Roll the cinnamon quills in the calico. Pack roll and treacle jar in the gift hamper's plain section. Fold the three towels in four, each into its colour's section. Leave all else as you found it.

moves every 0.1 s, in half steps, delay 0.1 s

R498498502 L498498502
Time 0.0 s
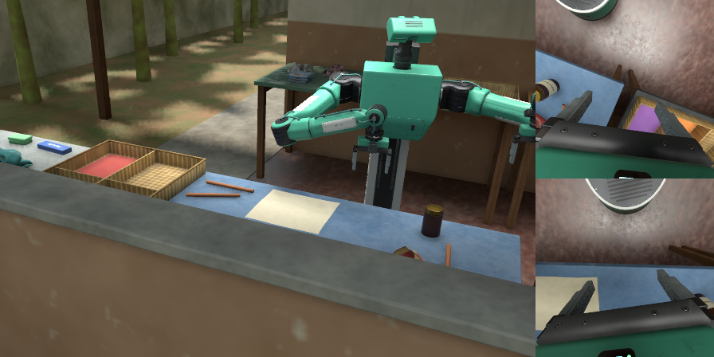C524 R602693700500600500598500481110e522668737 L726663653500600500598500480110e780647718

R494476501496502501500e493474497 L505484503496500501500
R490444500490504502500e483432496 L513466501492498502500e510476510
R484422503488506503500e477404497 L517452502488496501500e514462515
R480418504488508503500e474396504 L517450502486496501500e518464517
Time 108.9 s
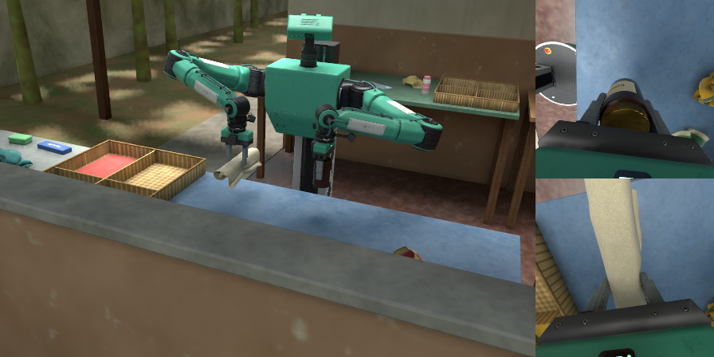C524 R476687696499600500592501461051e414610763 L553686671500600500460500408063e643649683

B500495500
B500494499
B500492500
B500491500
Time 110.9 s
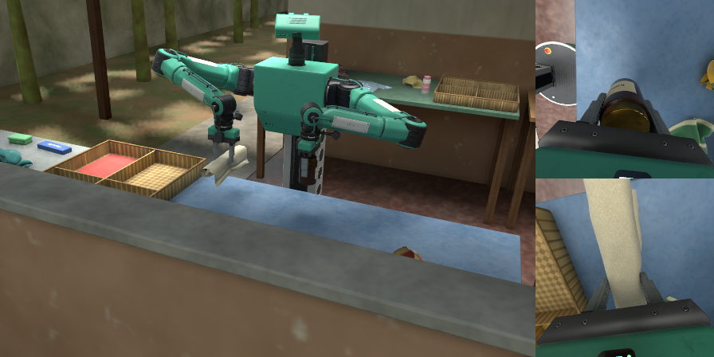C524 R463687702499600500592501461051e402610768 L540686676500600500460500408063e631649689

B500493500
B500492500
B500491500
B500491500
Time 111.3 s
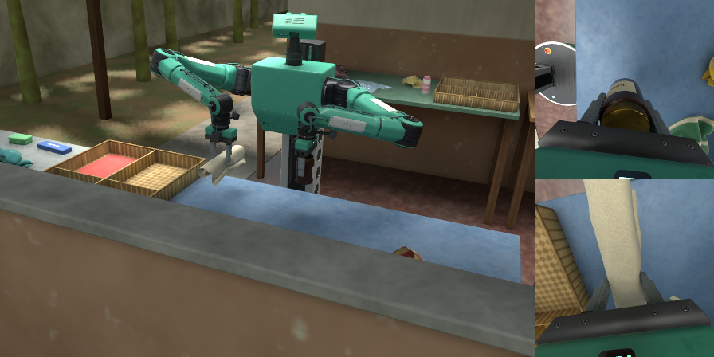C524 R460687703500600500592501461051e399610770 L537686677500600500460500408063e627649690

B500490500
B500490500
B500490500
B500490500
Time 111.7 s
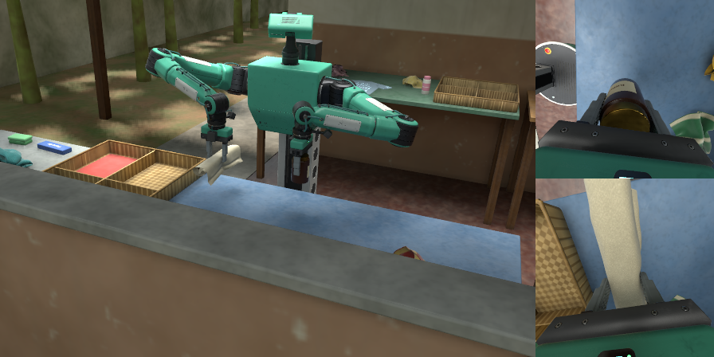C524 R456687705500600500592501461051e395610771 L533686679500600500460500408063e623649692

B500491500
B500492500
B500493500
B500494500
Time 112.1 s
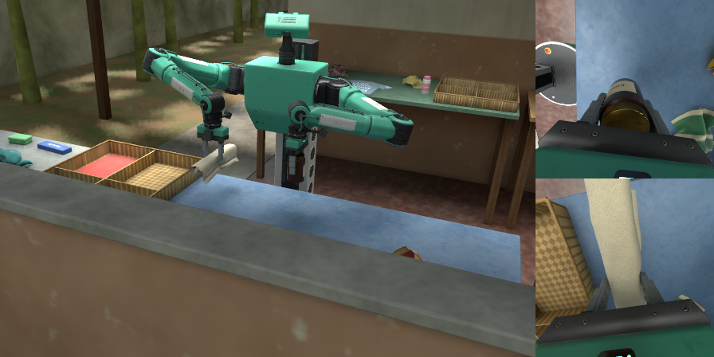C524 R452687706500600500592500461051e391610773 L530686681500600500460500408063e620649693

B500496500
B500497500
hold
hold
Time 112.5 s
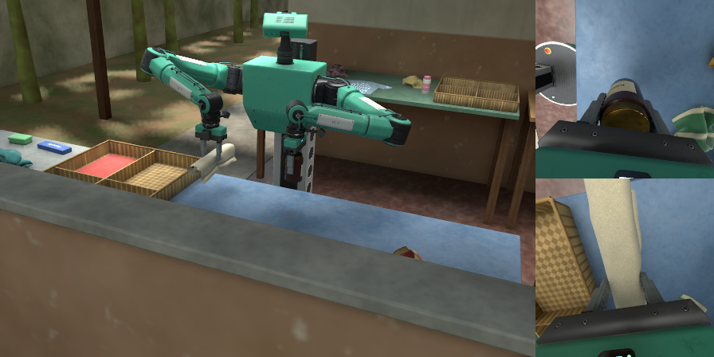C524 R451687707500600500592500461051e390610773 L529686681500600500460500408063e619649694

B500498500
B500496500
B500495500
B500493499
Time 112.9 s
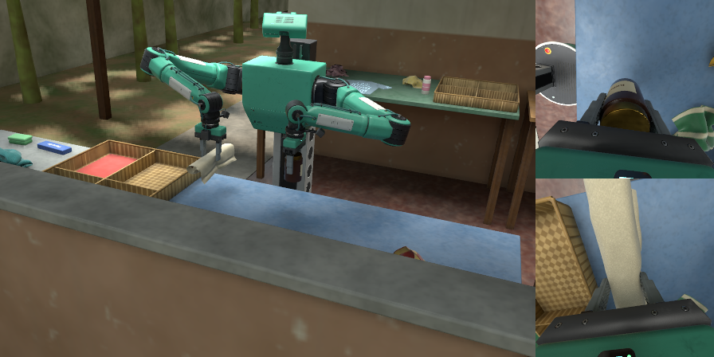C524 R450687708500600500592501461051e389610774 L527686682500600500460500408063e618649694

B500492500
B501491500
B501490500
B500490500
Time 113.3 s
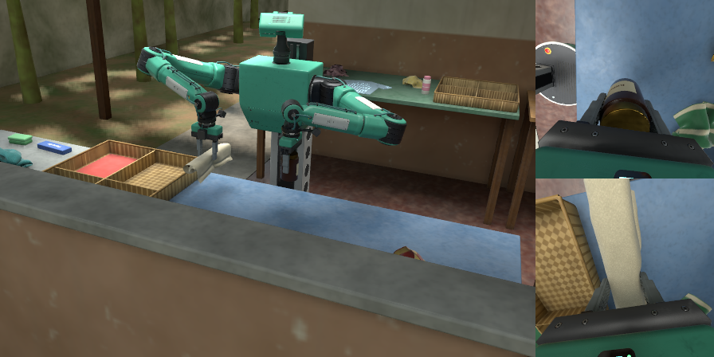C524 R446687709500600500592501461051e385610775 L524686683500600500460500408063e614649696

B500490500
B500490500
B500491500
B500491500
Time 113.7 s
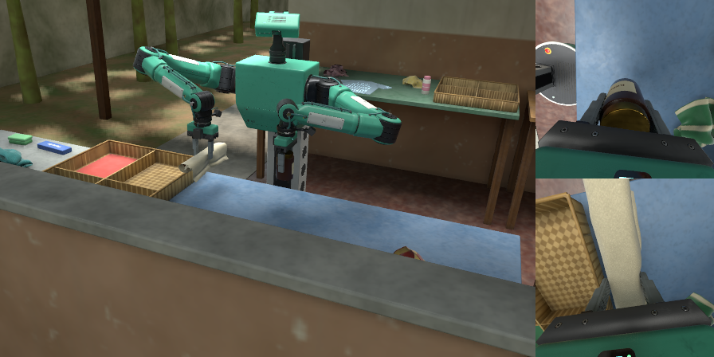C524 R442687711500600500592500461051e381610777 L520686685500600500460500408063e610649697

B500492500
B500493500
B500494500
B500496500
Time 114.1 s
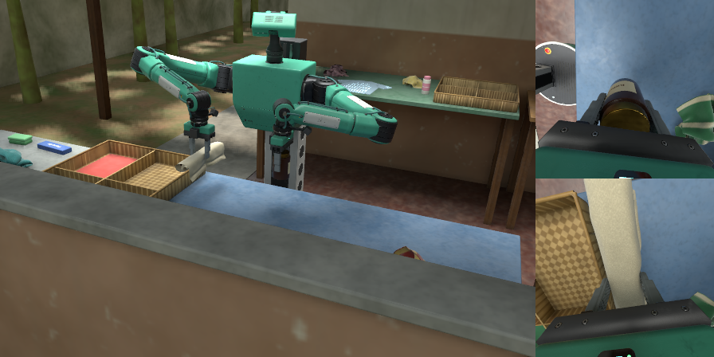C524 R439687712500600500592500461051e378610778 L517686686500600500460500408063e607649699

B500498500
hold
B500499500
B500497500
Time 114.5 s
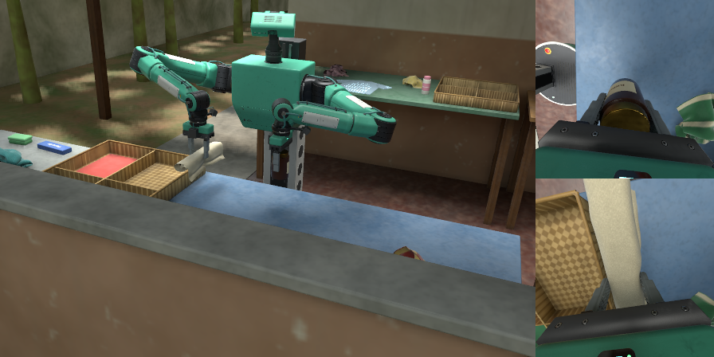C524 R439687712500600500592501461051e377610779 L516686686500600500460500408063e606649699

B500496500
B500495500
B500493500
B500492500
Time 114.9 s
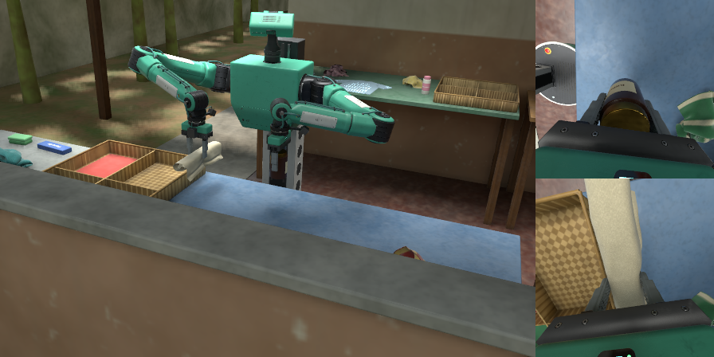C524 R436687713499600500592501461051e375610780 L514686687500600500460500408063e604649700

B500491500
B500490500
B500490500
B500490500
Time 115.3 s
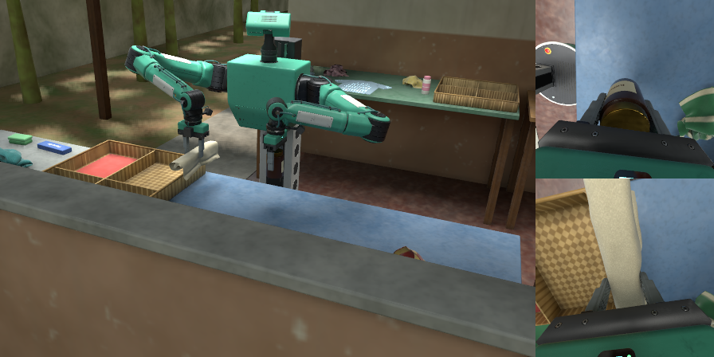C524 R432687715500600500592501461051e372610781 L510686689500600500460500408063e600649701

B500490500
B500491500
B500491500
B501492500
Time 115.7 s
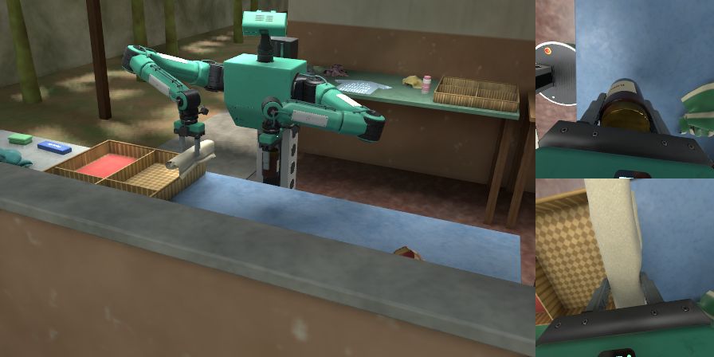C524 R429687716500600500592501461051e368610783 L506686691500600500460500408063e597649703

B501493500
B500495500
B500496500
hold
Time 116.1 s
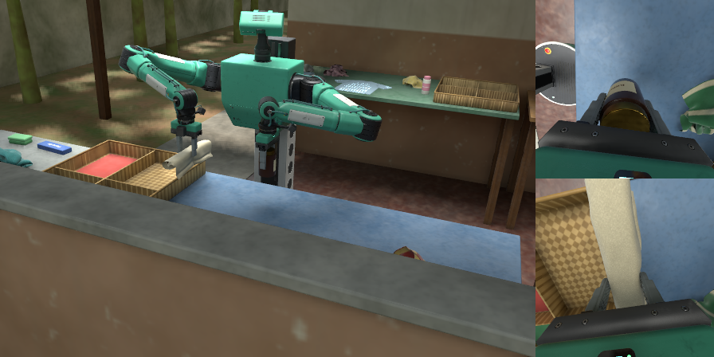C524 R426687717500600500592500461051e365610784 L504686691500600500460500408063e594649704

B500499500
B499499500
B500497500
B500496500
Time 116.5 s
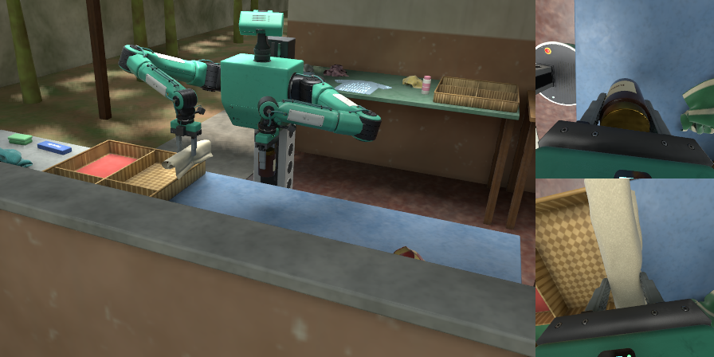C524 R426687718499600500592501461051e365610784 L504686692500600500460500408063e594649704

B500494500
B500493500
B500492500
B500491500
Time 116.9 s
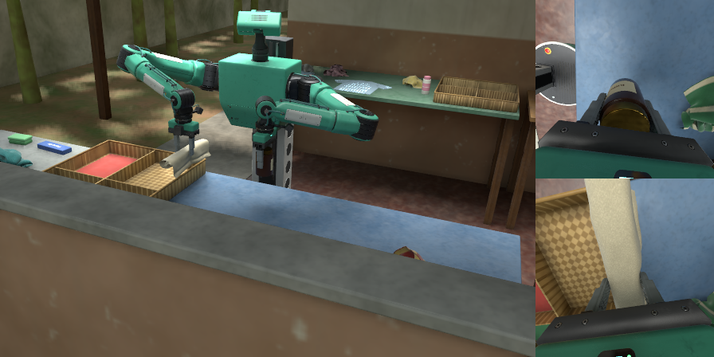C524 R423687719500600500592501461051e362610785 L501686693500600500460500408063e591649705

B500490500
B500490500
B500490500
B500490500
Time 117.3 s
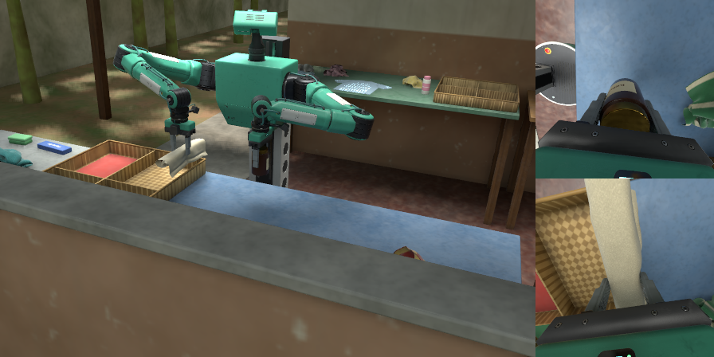C524 R419687721500600500592500461051e358610787 L497686695500600500460500408063e587649707

B500490500
B500491500
B501492500
B501494500
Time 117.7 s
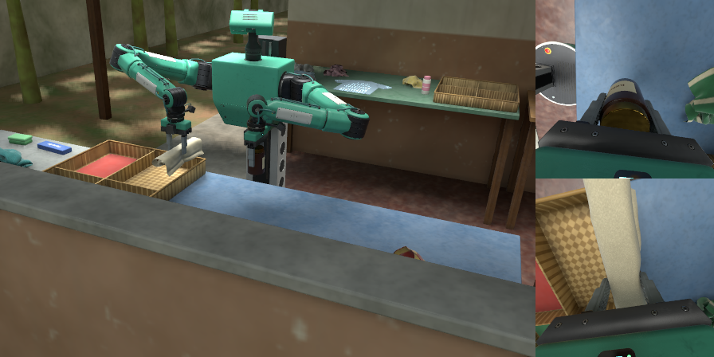C524 R415687722500600500592500461051e354610789 L493686696500600500460500408063e583649709

B500495500
B500496500
hold
hold
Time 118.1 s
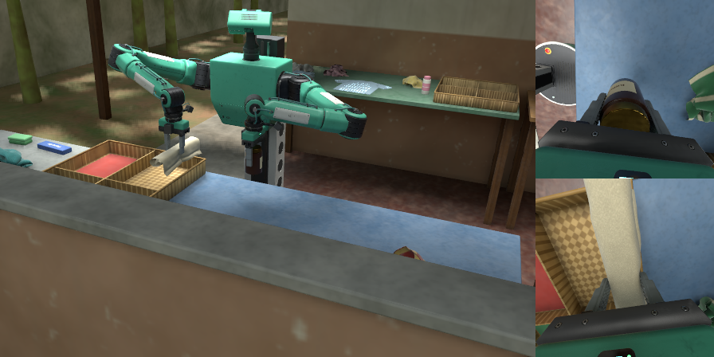C524 R414687723500600500592500461051e353610789 L491686697500600500460500408063e582649709

B499499499
B500497500
B500495500
B500493500
